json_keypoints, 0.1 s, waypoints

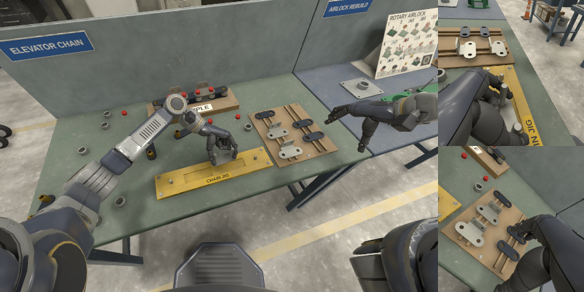R 432 -369 1042, 0 0 -100, 90 43 0, 96, tips 15 -12 123, 21 106 124, 4 106 125, -13 107 122, -28 104 102. L 423 -22 921, -62 -24 -74, -36 93 0, 41, tips 15 -6 124, 16 -80 124, 6 -45 63, -10 -43 56, -22 -42 51. Base. Head 0 54. Camera 107 -2 1436, 58 0 -81, 0 -100 0
{"right": {"points": [431.3, -369.2, 1162.0, 379.2, -394.2, 1041.9, 483.9, -344.2, 1042.1], "thumb": [15.0, -12.0, 123.1], "index": [21.1, 105.6, 124.2], "middle": [4.0, 106.3, 125.3], "ring": [-12.5, 106.7, 121.6], "little": [-28.1, 104.4, 102.2]}, "left": {"points": [497.6, 6.8, 1009.9, 411.7, 6.1, 920.8, 433.7, -50.6, 920.8], "thumb": [14.8, -6.3, 124.2], "index": [15.9, -79.6, 124.5], "middle": [6.4, -44.5, 62.8], "ring": [-10.1, -43.3, 55.6], "little": [-22.2, -41.5, 50.8]}, "base": [0.0, 0.0, 0.000], "head": [0.000, 0.948]}

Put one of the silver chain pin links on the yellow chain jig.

{"right": {"points": [431.2, -368.6, 1162.4, 379.1, -393.6, 1042.3, 483.8, -343.7, 1042.5]}, "left": {"points": [494.3, -27.6, 991.4, 411.1, -31.2, 902.1, 425.0, -74.3, 902.4], "thumb": [17.7, -26.3, 123.2], "index": [16.6, -61.7, 122.3], "middle": [6.4, -44.6, 62.8], "ring": [-10.2, -43.6, 55.5], "little": [-21.9, -41.5, 50.7]}, "base": [-0.1, 0.0, 0.000], "head": [0.011, 0.941]}
